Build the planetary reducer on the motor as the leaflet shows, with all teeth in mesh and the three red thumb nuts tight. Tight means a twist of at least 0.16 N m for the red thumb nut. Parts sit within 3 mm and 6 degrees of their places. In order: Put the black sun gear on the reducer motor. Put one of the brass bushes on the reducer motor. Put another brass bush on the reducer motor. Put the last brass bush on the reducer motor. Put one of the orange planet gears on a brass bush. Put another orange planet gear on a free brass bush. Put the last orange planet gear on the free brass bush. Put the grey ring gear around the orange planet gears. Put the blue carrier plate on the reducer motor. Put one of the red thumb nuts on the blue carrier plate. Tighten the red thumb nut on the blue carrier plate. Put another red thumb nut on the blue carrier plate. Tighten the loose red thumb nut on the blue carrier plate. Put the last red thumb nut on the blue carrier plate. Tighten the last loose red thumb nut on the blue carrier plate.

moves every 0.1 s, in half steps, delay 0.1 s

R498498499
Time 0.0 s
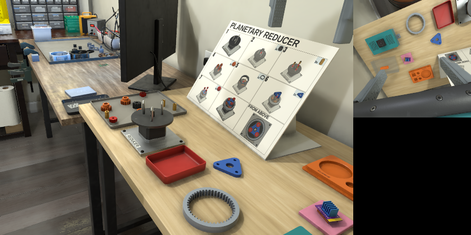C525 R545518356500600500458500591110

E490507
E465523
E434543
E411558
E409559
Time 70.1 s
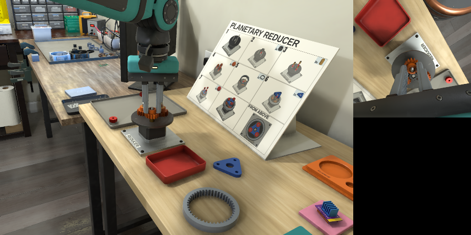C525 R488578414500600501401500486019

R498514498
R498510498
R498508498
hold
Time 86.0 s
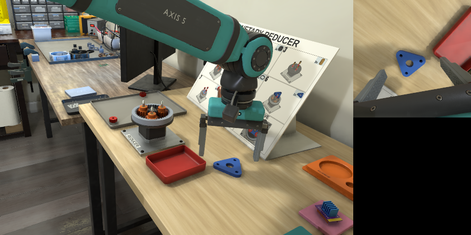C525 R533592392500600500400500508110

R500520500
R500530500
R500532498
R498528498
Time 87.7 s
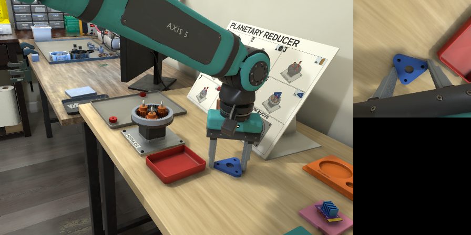C525 R534598392500600500400500508061

R498432498
R498438498
hold
R500478498
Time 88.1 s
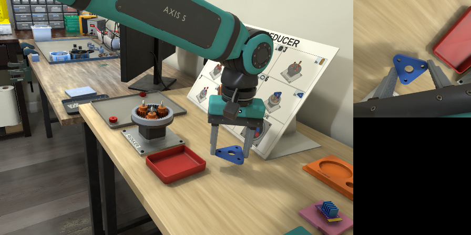C525 R534589392500600500400500508061

hold
hold
hold
hold
R492470503500506500500
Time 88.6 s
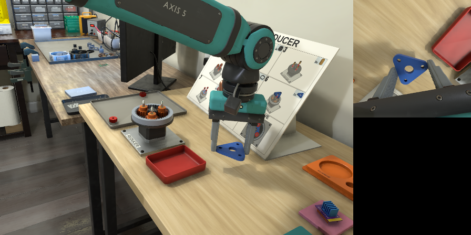C525 R534588392500600500400500508061

R483444509500512500500
R460420523500518500500
R435414537500522500500
R412424551500522500500
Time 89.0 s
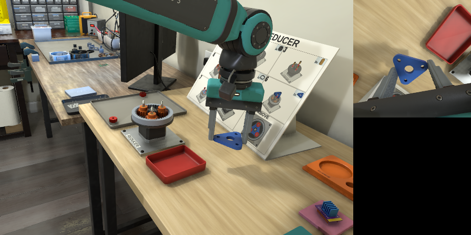C525 R529579395500600500401500515061

R396434561500524500500
R385446569500524500500
R379450574500524502500
R376452579502524501500
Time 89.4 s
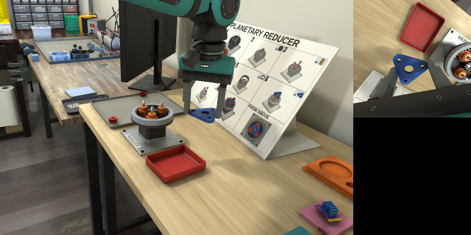C525 R513570405501600499404501528061

R378456581502524501500
R381466579503524501500
R388482572501524502500
R412510555501522502500
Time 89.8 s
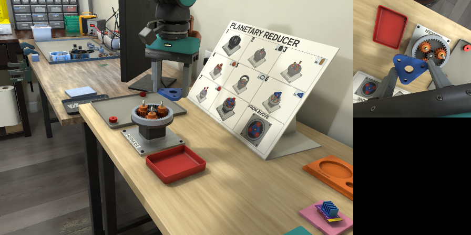C525 R495564417501600500408501540061

R437534536501518502500
R466548516501512502500
R485546505
R496532500500504500500
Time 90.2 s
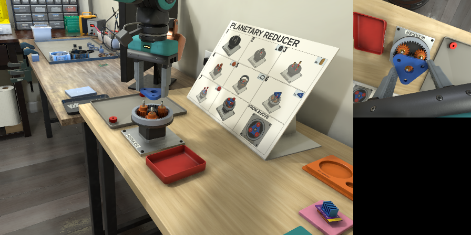C525 R487570422500600500412500547061

hold
hold
hold
hold
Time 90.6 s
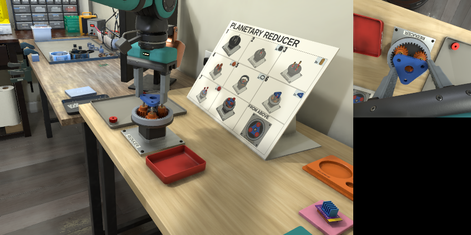C525 R487572422500600500412500548061

R498504496
R497510495
R497514495
R497516495
R501516497
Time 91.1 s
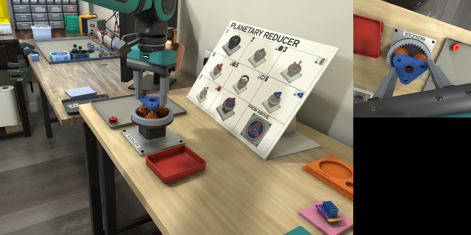C525 R487574421500600500412500548061

R501518497
R501514497
R499514498
hold
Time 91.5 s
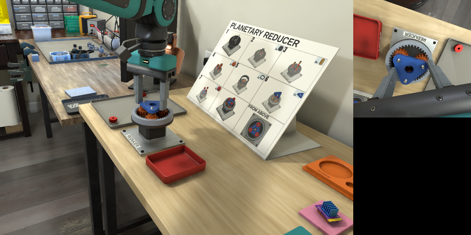C525 R487577421500600500412500548061

hold
hold
hold
R498500496500500500514
R498500496500500500513
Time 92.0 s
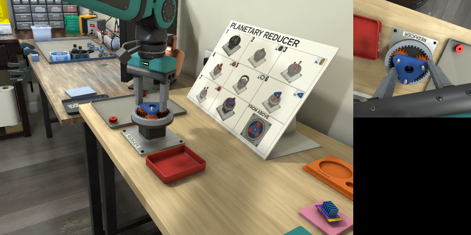C525 R487578421500600500412500548061

hold
hold
R499492498
R499466498
R501438497500502500500
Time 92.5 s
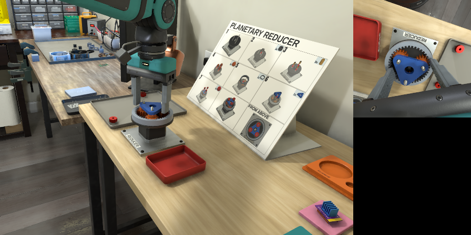C525 R487578421500600500412500548074

R499422498498514501500
R501424502496528502500
R503438514495540503500
R509452525493546504500
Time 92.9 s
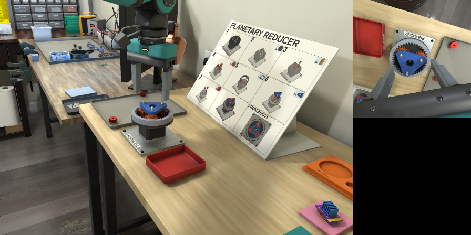C525 R487567421499600499416500555074

R510470539493548507500
R510484548493548508500
R510494553495548507500
R508500555494548506500
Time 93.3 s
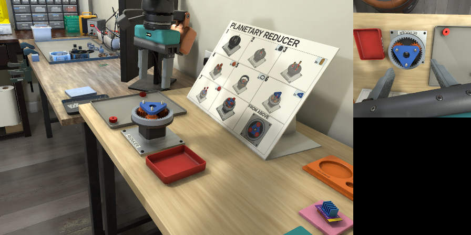C525 R489563427495600496433500574074

R503504555495548506500
R498508556495548506500
R495508556497548508500
R491508557498550508500
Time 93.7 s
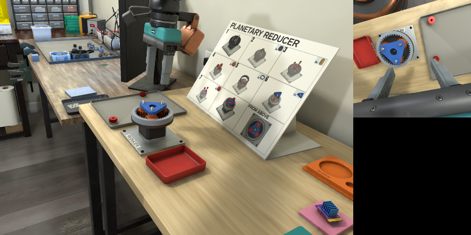C525 R489564436491599495454500589074

R488506558498550510500
R485508559498548510500
R485506560499548510500
R484508558500548508500
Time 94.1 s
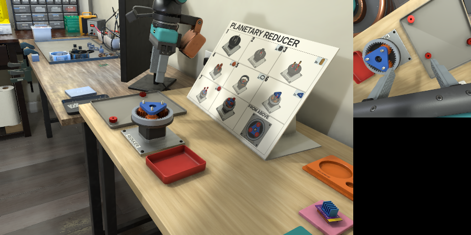C525 R488565446485599497479500598074

R483508558501548508500
R483508558501548508500
R483508557502548510500
R481506558500550510500
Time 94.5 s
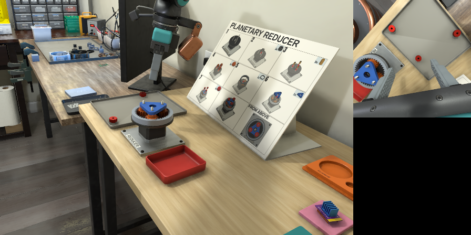C525 R485567455480598501505500600074

R479504558503550510500
R478504558503548508500
R476504559504548507500
R477506557504548507500
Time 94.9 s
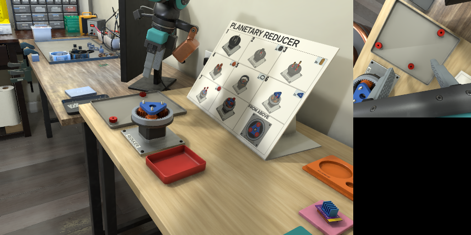C525 R482568464477597508531500595074

R476510557505548509500
R479512557506548508500
R479514556506548508500
R482516555505550509500
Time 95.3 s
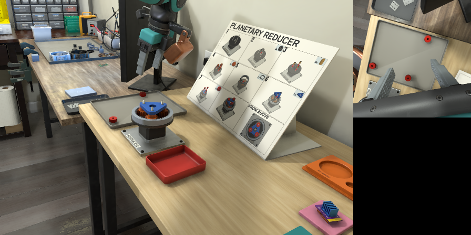C525 R479570474476596516554500584074

R481518554507550507500
R483520552508550507500
R482524552507548505500
R483528550507548504500
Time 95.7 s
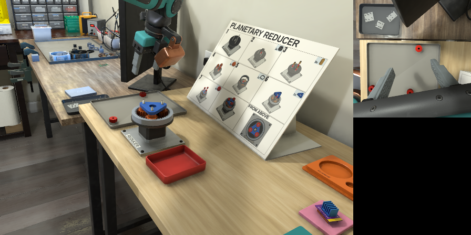C525 R476573482477594525574500567074

R485534545509548505500
R489540539509548504500
R493548529509544504500
R496550520507538504500
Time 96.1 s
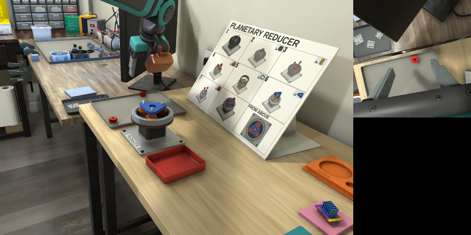C525 R474579490483593534589500546074

R498552508505526503500
R499544502
R501530498
hold
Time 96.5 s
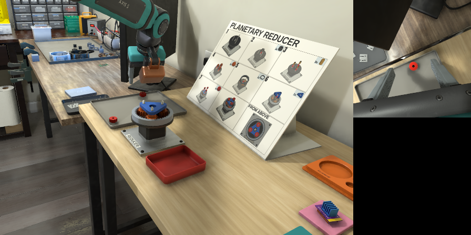C525 R474587492487591538595500533074

hold
hold
hold
R499510497500500500464
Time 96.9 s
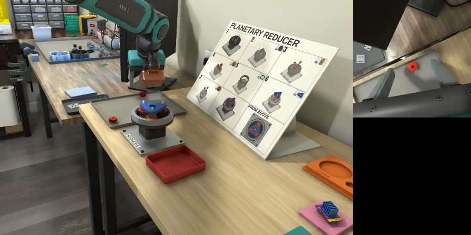C525 R474588492487591539595500532074

R497522497
R497532497
R499534497
R501528498
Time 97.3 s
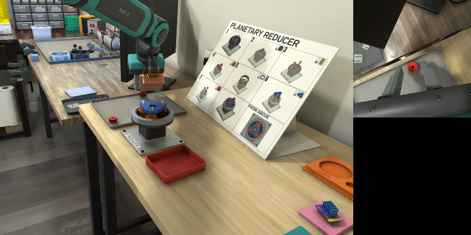C525 R474593492487591539595500532038

R501522498
R501514498
hold
hold
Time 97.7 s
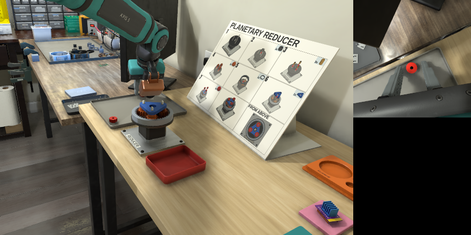C525 R474596492487591539595500532038

hold
hold
R499496497500500500462
hold
hold
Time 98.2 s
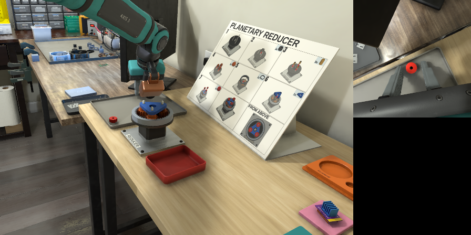C525 R474596492487591538595500532022

hold
R499486497
R499466497
R499446497
R499428497
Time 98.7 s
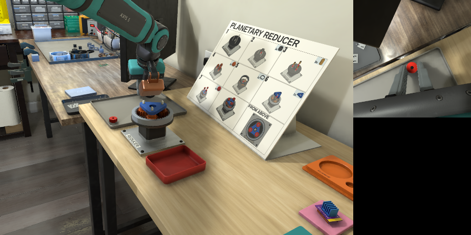C525 R474594492487591538595500532022

R499434497
R499452497
hold
hold
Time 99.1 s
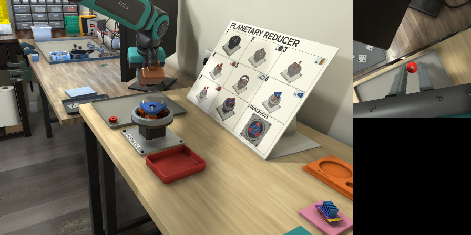C525 R474585491487591538595500532022

hold
hold
R502468488500488500500
R505442474500474500500
R515420446500462500500
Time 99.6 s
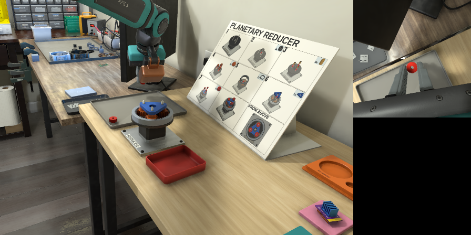C525 R474583491486591538594500534022

R524422417500454500500
R531434393500450500500
R535448378500448500500
R536460367498448499500
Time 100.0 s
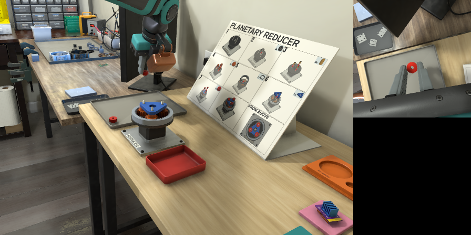C525 R478572479477591534583500556022

R535466363498448499500
R538470357498448499500
R539472355499448499500
R541474355497448500500
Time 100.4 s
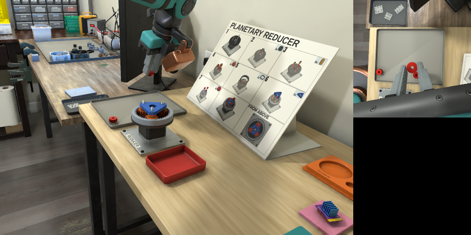C525 R484567459469591526565500576022

R540474354497448500500
R541478358497446499500
R539484366497448499500
R533506390497452499500
